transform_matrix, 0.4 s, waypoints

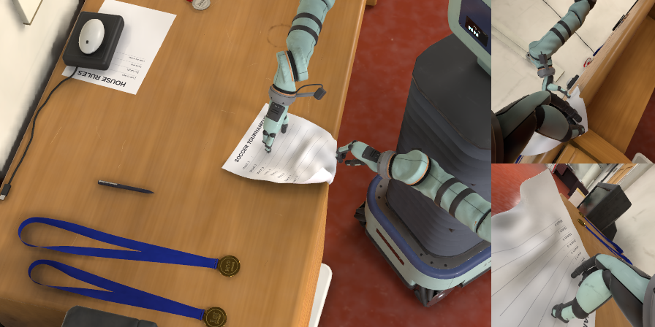R 497 -207 765, 1 1 -100, 91 42 1, 36, tips 13 4 104, 13 70 105, 5 36 62. L 376 -82 736, 31 -42 -86, -36 78 -51, 4, tips 12 -31 104, 18 -48 106, 3 -48 105. Camera 953 577 2253, -21 -45 -87, -85 52 -6
right matrix: -0.424 0.906 0.011 0.497 0.906 0.424 0.009 -0.207 0.004 0.013 -1.000 0.765; gripper: 0.036; thumb: 0.013 0.004 0.104; index: 0.013 0.070 0.105; middle: 0.005 0.036 0.062
left matrix: -0.880 -0.362 0.307 0.376 -0.466 0.781 -0.416 -0.082 -0.089 -0.509 -0.856 0.736; gripper: 0.004; thumb: 0.012 -0.031 0.104; index: 0.018 -0.048 0.106; middle: 0.003 -0.048 0.105

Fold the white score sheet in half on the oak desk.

right matrix: -0.424 0.906 0.012 0.497 0.906 0.424 0.010 -0.207 0.005 0.015 -1.000 0.764; gripper: 0.009; thumb: 0.013 0.018 0.104; index: 0.014 0.060 0.104; middle: 0.005 0.036 0.058
left matrix: -0.880 -0.351 0.320 0.376 -0.466 0.765 -0.444 -0.082 -0.089 -0.540 -0.837 0.729; thumb: 0.013 -0.031 0.104; index: 0.018 -0.048 0.105; middle: 0.003 -0.048 0.104
